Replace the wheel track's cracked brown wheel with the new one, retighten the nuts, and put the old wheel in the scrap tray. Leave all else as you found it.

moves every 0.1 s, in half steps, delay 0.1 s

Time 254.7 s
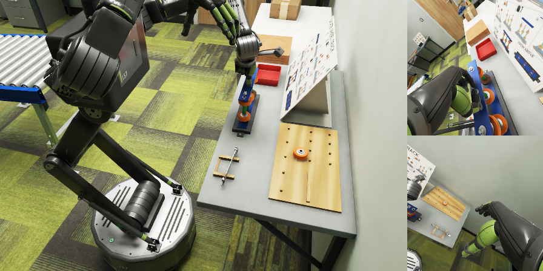C542 R500580428500600500596500473096t515488623i521606624m504606625r487607622l472604602e446571376 L536664508501600500490500401012t517473607i518437608m506455566r490458559l479459553e512589549

Lm500500506r500500503
L498498502500526500500m500501505r500500502l500502503
L500498502500572500500t500499500r500500502l500500502
L501498504500604500500e483480554
L500498502500616500500r500500502
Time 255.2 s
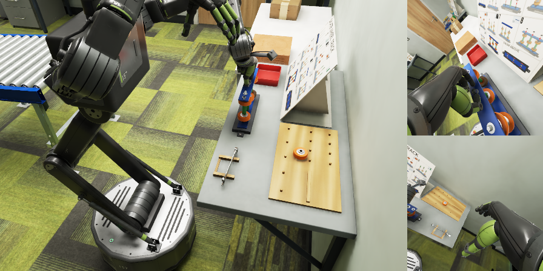C542 R500580428500600500596500473096t515488623i521606624m504606625r487607622l472604602e446571376 L536664508500600500456500410011t517472606i517435608m506457574r490459564l478461559e511588552

L500498502500616500500r500501501e470490584
L502498500500616500500l501500501
L500498500500616500500r500501501e456526610
L500498500500616500500
L502498500500608500500
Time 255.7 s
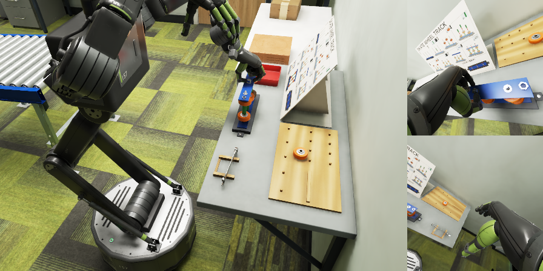C542 R500580428500600500596500473096t515488623i521606624m504606625r487607622l472604602e446571376 L537664508500600501400500497010t517471607i517435608m506457574r490460566l479461560e502588575

L502498498498594500500
L500496498498584500500
L500498498498576502500
L500498498498566502500
L500496498498562500500e497514508
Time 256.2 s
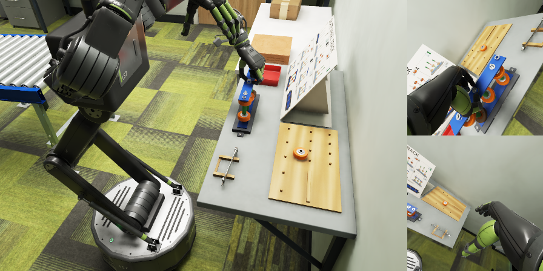C542 R500580428500600500596500473096t515488623i521606624m504606625r487607622l472604602e446571376 L537665507500600501430499572010t517471607i517435608m506457574r490460566l479461560e492593591

L500496498500562500500e503534507
L500498498500564500500e510550502
L498498498500570500500e515558496
L496496497498574500500e520560487
L496498497500584500500e533556469
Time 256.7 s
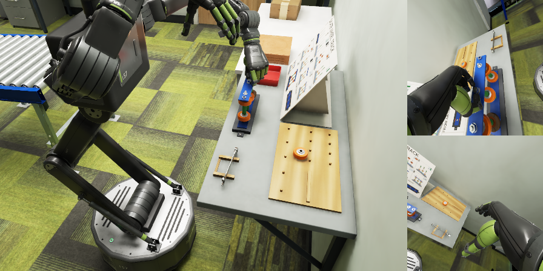C542 R500580428500600500596500473096t515488623i521606624m504606625r487607622l472604602e446571376 L537664507500600501484499599010t517471607i517435608m506457574r490460566l479461560e493603592

L496500497500602500500
L495498495500614500500
L495498495500618500500e557506410
L494498497500618498500
L494496499502618498500e546488402
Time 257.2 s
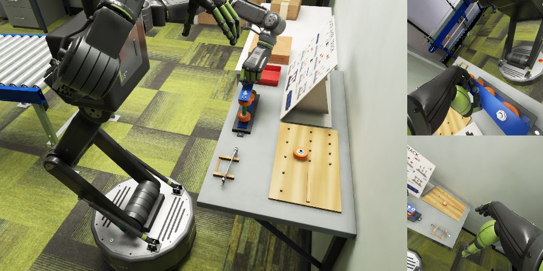C542 R500580428500600500596500473096t515488623i521606624m504606625r487607622l472604602e446571376 L537664506500600499573501568010t517471607i517435608m506457574r490460566l479461560e505612577

L494496501502618498500
Re500500500 L496496501502618498500e527476409
L498498502504618499500e518452418
L498496502505616497500e510436429
L497496504503586496500
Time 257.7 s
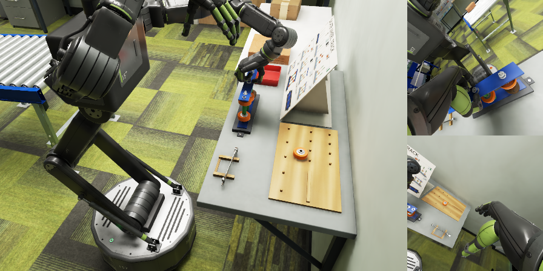C542 R500580428500600500596500473096t515488623i521606624m504606625r487607622l472604602e446571376 L535664506499600499594500466010t517471607i517435608m506457574r490460566l479461560e514607554

L499496504502540498500e501482480
hold
hold
hold
L498498502
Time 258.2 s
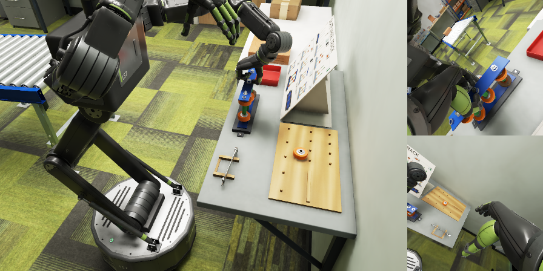C542 R500580428500600500596500473096t515488623i521606624m504606625r487607622l472604602e446570376 L535664507500600500581500441010t517471607i517435608m506457574r490460566l479461560e514601548

Lt500495500i501505500
hold
Li501505500
Li500503500
Lt500502499i500501499
Lt500500498i500503498m500500499r500500498l500500498
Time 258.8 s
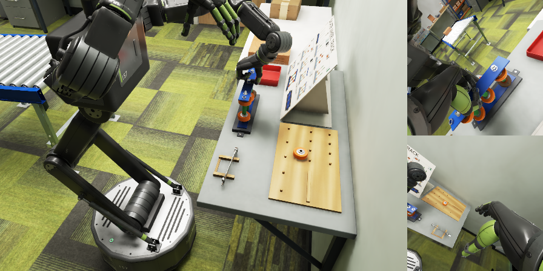C542 R500580428500600500596500473096t515488623i521606624m504606625r487607622l472604602e446570376 L535664507500600500581500441003t517467607i518440608m506457574r490460566l479461560e514601548

Lt501496497i501506497m500500497r500500497
Lt501494497i501506496l500500497
L498498500500490500500t501494498i502507497m500500497r500500497
L500498500500448500500t500494498i501508497m500500497r500500497l501500497
L502498498500404498500t500494498i501508497m500500497e494510536
L502498498500386500500m500500497r500500497l501499498
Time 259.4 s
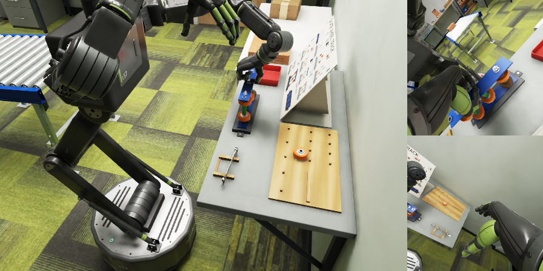C542 R500580428500600500596500473096t515488623i521606624m504606625r487607622l472604602e446570376 L535664506500600500589500455001t518466605i519442607m506457570r491460562l479461556e514602550

L502498498498384500500t501494498m500500497l500500498e482502570
L502498498498382500500m500500497r500500497l500500498
L504498499498384500500t500495498m500500497r499499498l500500498
L504500501498384500500t500496498i501506497m500499498r499499498l500499498e456492594
L504498501498384498500m500499498
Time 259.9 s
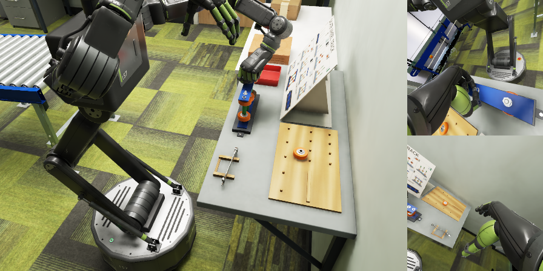C542 R500580428500600500596500473096t515488623i521606624m504606625r487607622l472604602e446570376 L536664506500600501582500558001t518465605i518442608m506457565r491460558l479460553e508603569

L504498501500388498500t500497499m500499499r500499499l500499499
L504500501498394498500m500499499r500498499e451480565
L502500500498408498500i501505498l500499499
L502498500498424500500
L502498500498432500500r500499499
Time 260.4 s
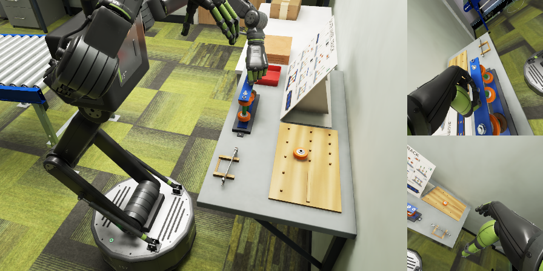C542 R500580428500600500596500473096t515488623i521606624m504606625r487607622l472604602e446571376 L537664507500600501496499600002t518466606i519443607m506455563r490458556l478459551e496598589

L500498500500436498500
L498498500500438500500e489484506
L498498500500440500500e495508507
L498500500502440500500i501503499e501524508
L498500500502434498500i500503499m500500501r500500501e510536500
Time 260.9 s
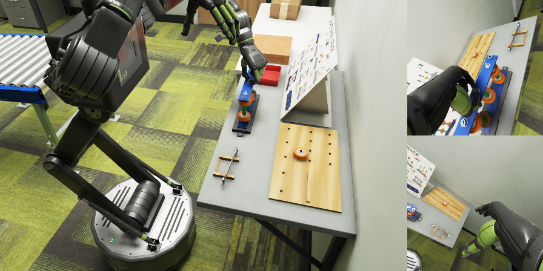C542 R500580428500600500596500473096t515488623i521606624m504606625r487607622l472604602e446571376 L537664507500600500440500580002t518467606i519443607m506455563r490457556l478458551e491594592

L500498500502420498500t500497498l500500501
L500498502502410498500
L498498500502400498500m500500501r500500501l501501501
L500498500502390498500i501502499m500501502r500501501l501501501
L500498500502384498500r500501501e563492399
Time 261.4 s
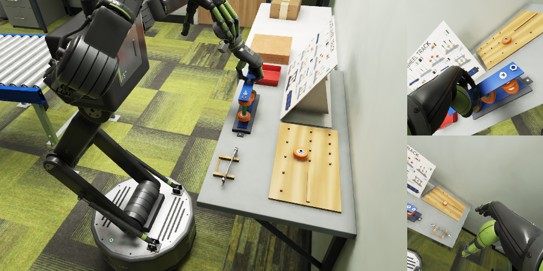C542 R500580428500600500596500473096t515488623i521606624m504606625r487607622l472604602e446571376 L537664508499600499401500517002t517467606i518443608m506455564r490457557l478458552e498598586

L500498498502382500500i500502499r500501501l500500501e557490390
L498498498502382500500m500500501e546492392
L498498500504382501500e533480398
L498498500504382501500t502496498e520462400
L498498500504386501500t502497499m500500499e509454410
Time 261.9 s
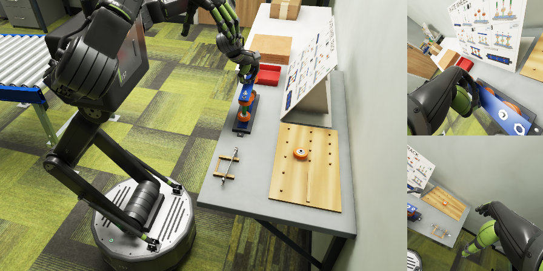C542 R500580428500600500596500473096t515488623i521606624m504606625r487607622l472604602e446571376 L536664508500600499439499421002t516466606i518443608m506456566r490458558l478459553e510595560

L498496502502426500500t501499500i500501500m500500499e501468443
L500496502502472502500t500501500i500499500m500501500
Lt500503500i500497500m500500501
Lt500505500i500495500
Lt500506501i499494500m500500504r500500502l500500502
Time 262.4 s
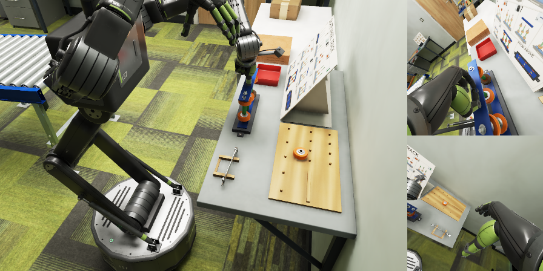C542 R500580428500600500596500473096t515488623i521606624m504606625r487607622l472604602e446571376 L536664507500600500490500401004t516468607i518441608m506456566r490458558l478459553e511588548

L496498501t501504500m500500506l500500503
Lt501500500m500500506r500503504l501502505
L498498502500506500500m500500504r500502504
L500498502500544500500l501501503
L500498502500588500500m500500502r500500502l500500502
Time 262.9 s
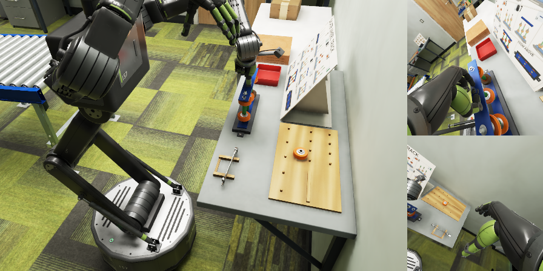C542 R500580428500600500596500473096t515488623i521606624m504606625r487607622l472604602e446571376 L536664508500600500488500401011t517472607i517435608m506456572r490461562l479461558e511588548

L501498504500610500500r500500502e480478560
L501496504500616500500
L502496502500616500500r500499501e467492590
L500498500498616500500r500499501e462520607
L500500498498616500500
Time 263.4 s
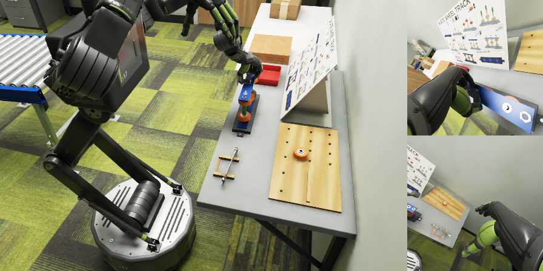C542 R500580428500600500596500473096t515488623i521606624m504606625r487607622l472604602e446571376 L537664508500600501411500454011t517472607i517435608m506457574r490461565l479461560e506585566

L502498498498616500500
L502498500500602498500
L500496500498588498500
L498498498498580500500e470502536
L500498498498572502500
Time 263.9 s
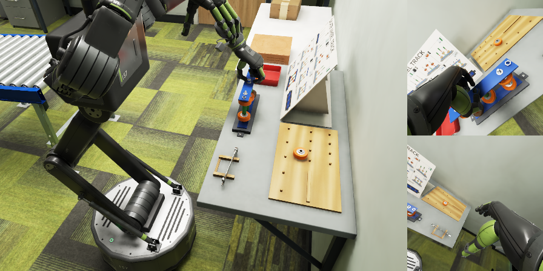C542 R500580429500600500596500473096t515488623i521606624m504606625r487607622l472604602e446570376 L537664508500600501413500549011t517471607i517435608m506457574r490460566l479461560e494592589

L502496498500564500500e492508511
L502496498500562500500e500532510
L500498498500562500500e504550511
L498498500498566500500e510558504
L498498500498570500500e517560493
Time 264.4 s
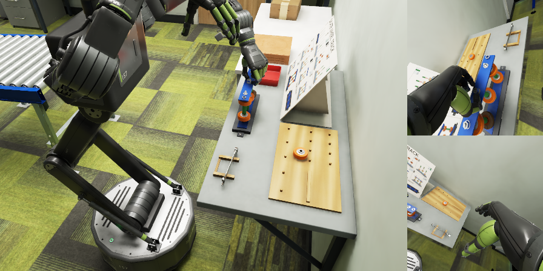C542 R500580428500600500596500473096t515488623i521606624m504606625r487607622l472604602e446571376 L537664507500600501457499590011t517471607i517435608m506457574r490460566l479461560e492597593

L498498498500574500500e526556480
L496498497502588500500
L494498497500606500500
L495498495500616500500
L495500495500618500500
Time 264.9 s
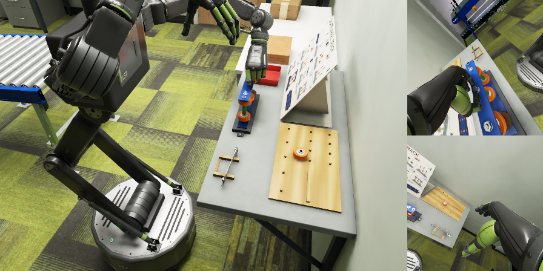C542 R500580428500600500596500473096t515488623i521606624m504606625r487607622l472604602e446571376 L537664507500600500533500594011t517471607i517435608m506457574r490460566l479461560e500609585

L494498497500618500500e553502401
L494498499502618498500e543490400
L494496501503618496500
L496496501504618499500e522468412
L498496502504618499500e515446419
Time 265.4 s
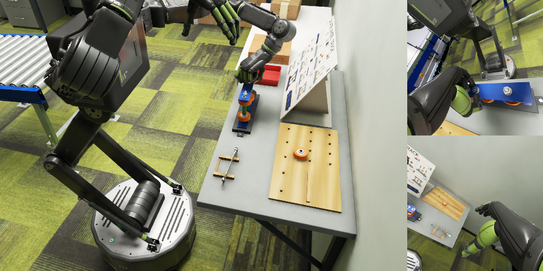C542 R500580428500600500596500473096t515488623i521606624m504606625r487607622l472604602e446571376 L536664506500600498599500514011t517471607i517435608m506457574r490460566l479461560e512610561

L499496504503612496500e506438438
L497498504502574498500
L499496504
L499498504502504498500
hold
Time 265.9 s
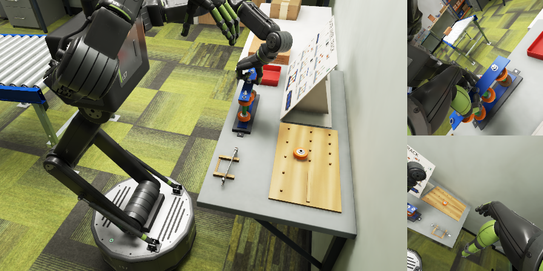C542 R500580428500600500596500473096t515488623i521606624m504606625r487607622l472604602e446570376 L535664506500600500581500441011t517471607i517435608m506457574r490460566l479461560e514600548

hold
L498498500500500500500t501495500i501505500
hold
L498498502i501505500
Li500504500
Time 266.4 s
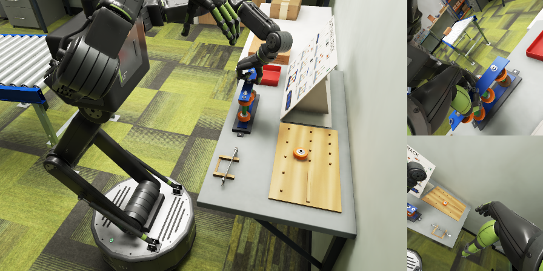C542 R500580428500600500596500473096t515488623i521606624m504606625r487607622l472604602e446571376 L536664507500600500581500441006t518468607i518438608m506457574r490460566l479461560e514600548

Lt500499500
Lt500502499i500502499
Lt500498497i501504497m500500498r500500498l500500498
Lt501495497i502507496m500500497r500500497
L500498500500494500500t500496498i501506497m500500497l501500497
L500498500500456500500t500496499m500500497r500500497e498502510
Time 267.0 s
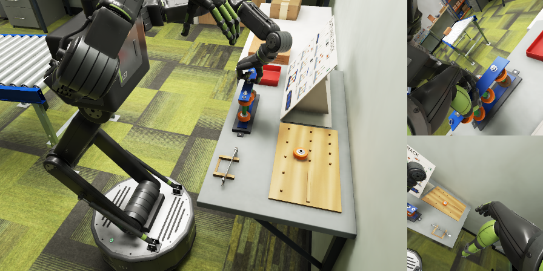C542 R500580428500600500596500473096t515488623i521606624m504606625r487607622l472604602e446571376 L535664507500600500581500442002t518466605i519442607m506456572r491460564l479461558e514600548

L500498498500412498500i500506498m500500497r500500497l501499498
L503498496500388500500t501495498i501507497m500500497l500500498e490510551
L503498496498382500500t501494498m500500497r499500497l500500498
L502498498498382500500t501495498m500500497l500500498e476504583
L504498499498384500500m500500497r500499497l500499498
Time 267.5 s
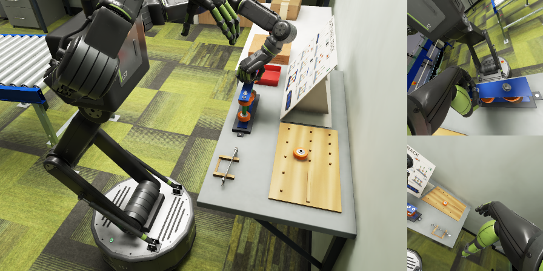C542 R500580428500600500596500473096t515488623i521606624m504606625r487607622l472604602e446571376 L536664506501600501597499524001t518465605i518442608m507456567r490460560l479460554e512602559

L504498499498382500500t500496498m500500497l500499498e458494594
L504498499498382498500r500499498l500499498
L504496501498386498500i501506497m500499498r499499498e448482583
L504496501498392500500i501505498l500499499
L502496500498404500500t500497499m500499499r500498499l500499499
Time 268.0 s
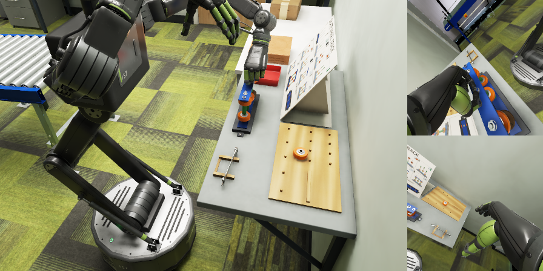C542 R500580428500600500596500473096t515488623i521606624m504606625r487607622l472604602e446571376 L537664507500600501526499597001t518466606i518443607m507456563r490459556l478459552e501600582

L502496500498420498500e466472533
L502496500498430498500
L500496500498434500500t499496498
L500498500498438500500t499497498e487480508
L500498502500442498500i501504499e493500507
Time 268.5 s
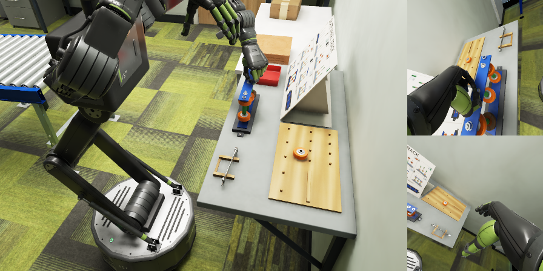C542 R500580428500600500596500473096t515488623i521606624m504606625r487607622l472604602e446571376 L537664507500600500457500590002t518466606i519443607m507455563r490457556l478458551e492592591

L500498502502442498500i500503499e499520508
L500500500502436500500e508534503
L500500502500424500500t499498498m500500501r500500501l501500501e517544493
L500498502500414498500l501501501
L500498502500404498500i500503499m500500502r500501502
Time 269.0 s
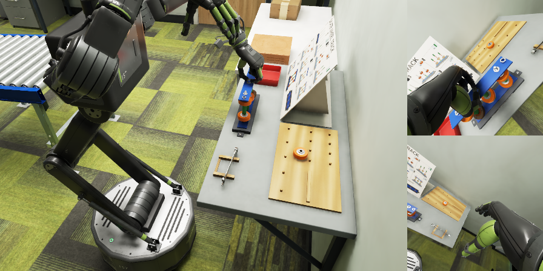C542 R500580428500600500596500473096t515488623i521606624m504606625r487607622l472604602e446571376 L537664508499600500412499548002t518466606i518443608m507455563r490457556l478458551e493598592

L500498500502392498500l500501501
L500498500502384500500t500497498
L498498502502382500500r499500499e558492394
L498500502502382500500m500500499
L498500500504382501500e538480395
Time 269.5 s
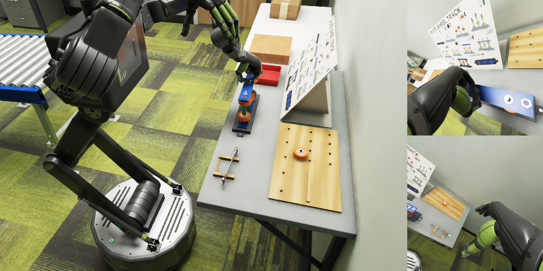C542 R500580428500600500596500473096t515488623i521606624m504606625r487607622l472604602e446571376 L536664508500600499414500450003t517467606i518443608m507455565r490458557l478459552e506598573

L496500499504384503500e523454398
L498498502502384500500t500498499m500500501e509444406
L498498502502412500500t500499499i500501499
L498498502502458500500t500501500i500501500m500500501
Lt501503501i500498500m500500499
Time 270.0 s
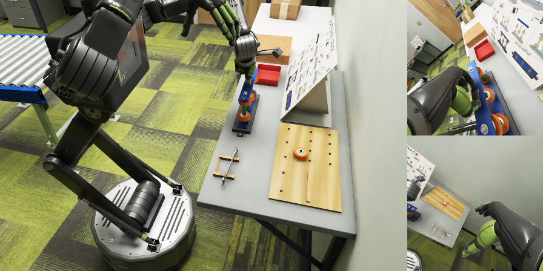C542 R500580428500600500596500473096t515488623i521606624m504606625r487607622l472604602e446571376 L536664507501600500488500401003t517466606i518442608m507455565r490458557l478459552e512590550

Lt501505501i500496500m500500499
L498498502500500502500t500506500i499492499m500501502r500500502l500500502
Li499494500m500501506r500501504l501502503
Lt500501500m500501507l501502503
L498498502t500498500m500500506r501503504l501502503
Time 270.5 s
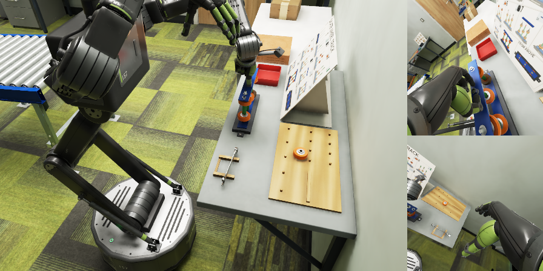C542 R500580428500600500596500473096t515488623i521606624m504606625r487607622l472604602e446571376 L536664508500600500490500401013t517473606i517435608m507456568r490459560l478461555e512590549

L500498502500530500500m500500504r501502503l500500502e494486509
L501498504500578500500t500499500r500501503l500500502
L501496504500608500500
L500498502500616500500m500500501l501500502e476484571
L500498502500616500500r500499501
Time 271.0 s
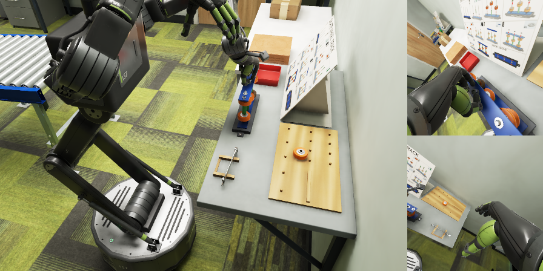C542 R500580428500600500596500473096t515488623i521606624m504606625r487607622l472604602e446571376 L536664508500600500436500423011t517471606i517434608m507457573r490461564l478461558e510587556

L502498500500614500500r500499501e462500595
L502498498500614500500r500499501e456524608
L500498498500614500500
L502498500498604500500r500500501
L502498500498592500500
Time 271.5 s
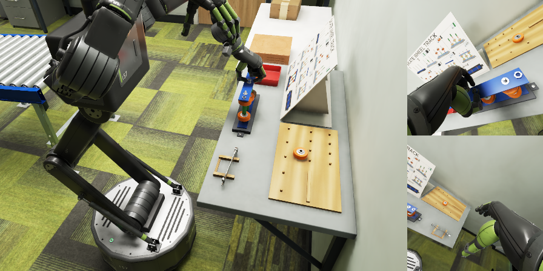C542 R500580428500600500596500473096t515488623i521606624m504606625r487607622l472604602e446571376 L537664508500600501402499519011t517471606i517434608m507457574r490460566l479461559e499590581

L500498500498582500500
L500498498498576500500e478502525
L500498498498568500500
L502496498500564500500e496518512
L500496498500562500500e505542507
